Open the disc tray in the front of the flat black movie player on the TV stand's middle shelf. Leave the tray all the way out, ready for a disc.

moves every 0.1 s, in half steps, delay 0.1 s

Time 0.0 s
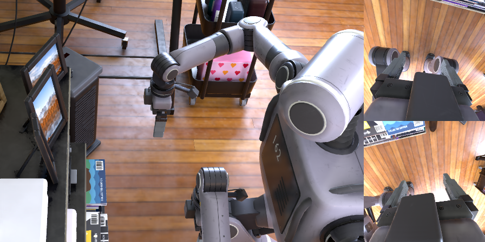C546 R525821555500600500490500600094e586760592 L552819462500600500490500600094e564792396

hold
R492502492499500506500
R478508478497500515500
R465514467498500525500
R455518459497500532500
R450522455496500536500
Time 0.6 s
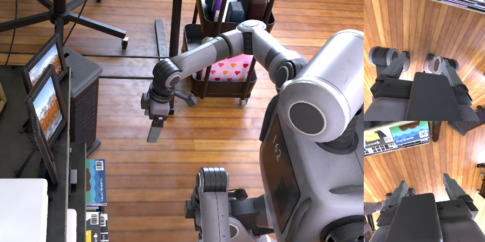C546 R516824547480598498490500600094e586765591 L552819462500600500490500600094e564792396

R446524455495500538500
R444522456495500538500
R442520456495500538500
R442522456497500540500
R443526458497500540500
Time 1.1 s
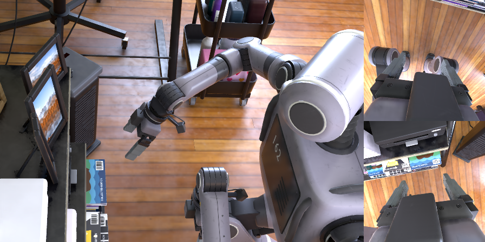C546 R501830535447584495490500600094e586777584 L552819462500600500490500600094e564792396

R447526461496500536500
R451524469495500532500
R461520476496500528500
R471514484499500521500
R480508493499500513500
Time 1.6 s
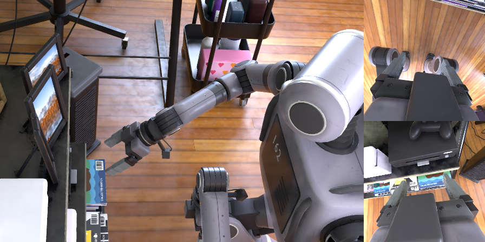C546 R490836528427568492490500599094e587789575 L552819462500600500490500600094e564792396

R489506497499500506500
R494504499
hold
hold
R498502500
R487514499500500502500
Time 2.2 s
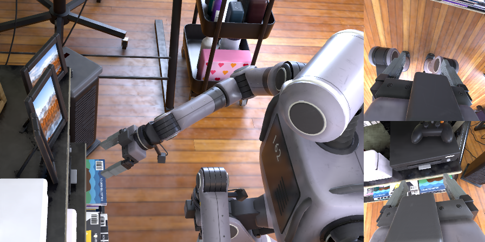C546 R489836528426567492490500599094e587791574 L552819462500600500490500600094e564792396

R475530498
R462542497499500502500
R453546495499500502500
R451548493
R453546495500500502500
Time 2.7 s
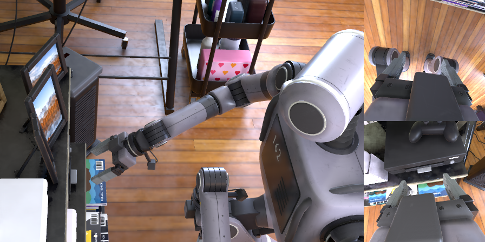C546 R479846527425566492490500599094e581796565 L552819462500600500490500600094e564792396

R460542495
R466536496500500502500
R472526496
R479518499499500502500
R488510501
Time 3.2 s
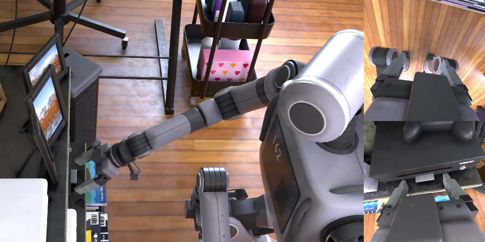C546 R469856526424564492490500599094e574798557 L552819462500600500490500600094e564792396

hold
hold
R500498500500500500460
R500500500500500500460
R500500500500500500460
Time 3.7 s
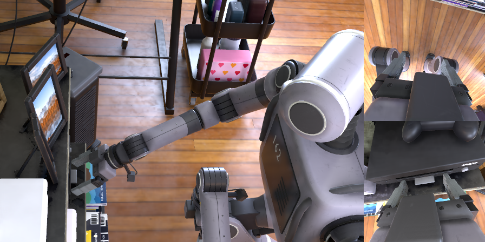C546 R469857526424564492490501599076e574798557 L552819462500600500490500600094e564792396

R500500500500500500460
R500500500500500500479
hold
hold
hold
R516500498
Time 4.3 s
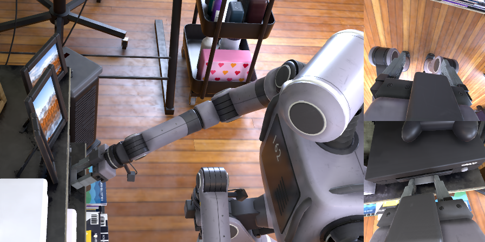C546 R469857526424564492490500599049e574798557 L552819462500600500490500600094e564792396

R533500500
R551500500
R564502501e550504527
R572500501e557500530
R575500503500500498500e560498529
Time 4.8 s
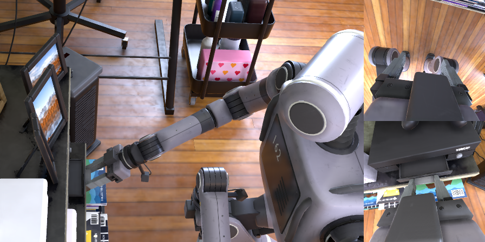C546 R483857527423564492490500600049e586800563 L552819462500600500490500600094e564792396

R571500503e558496525
R565500505e551494523
R554500503
R544500502
R537500501
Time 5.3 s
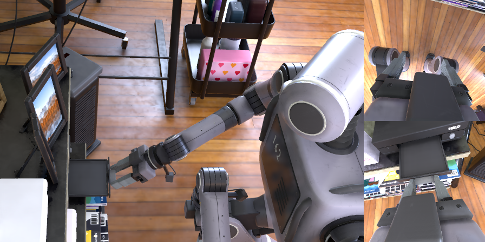C546 R499856529423564493490500600049e600799568 L552819462500600500490500600094e564792396

R532500503
R519500502
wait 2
R506500499500500500540
R506500499500500500540
R506500499500500500540
R506500499500498498540
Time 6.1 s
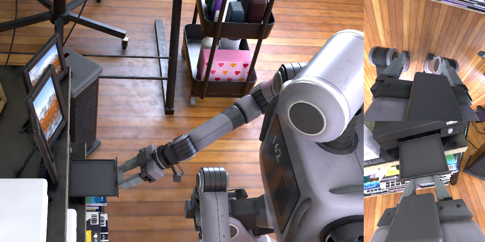C546 R503857529423564492490500600058e603798568 L552819462500600500490500600094e564792396

R504500501500500500536
R499500502
R500500500500500500500
hold
R507498502501500498500
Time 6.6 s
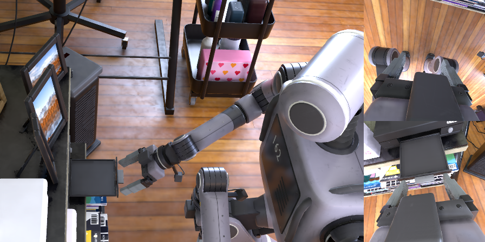C546 R503856529424564492490500600094e603798569 L552819462500600500490500600094e564792396

R519494504501500494500
R536484504502500489500
R548470503503500485500
R550460502502500483500
R546454503502500481500
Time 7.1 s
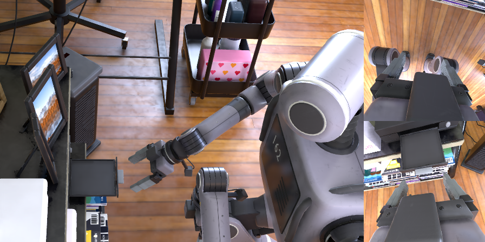C546 R513850530431572493490500600094e606791576 L552819462500600500490500600094e564792396

R538456505500500484500
R528462506501500487500e489462531
R517476504502500491500
hold
R500498500
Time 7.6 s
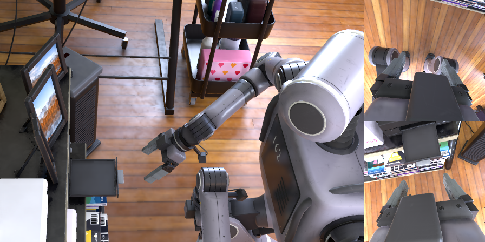C546 R520842531439579494490500600094e604783583 L552819462500600500490500600094e564792396

hold
hold
hold
hold
hold
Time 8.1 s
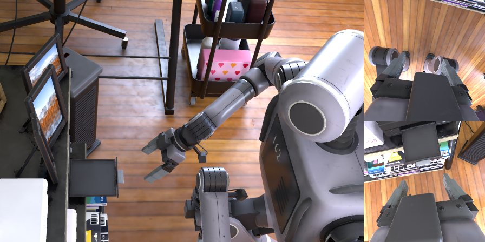C546 R520842530439579494490500599094e604783583 L552819462500600500490500600094e564792396

hold
hold
hold
hold
hold
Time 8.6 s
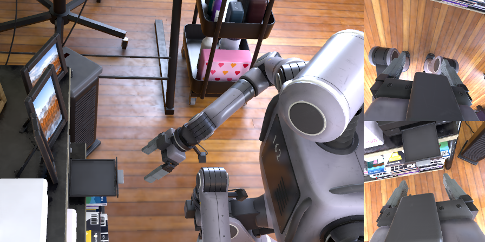C546 R520842530439579494490500599094e604783583 L552819462500600500490500600094e564792396

done
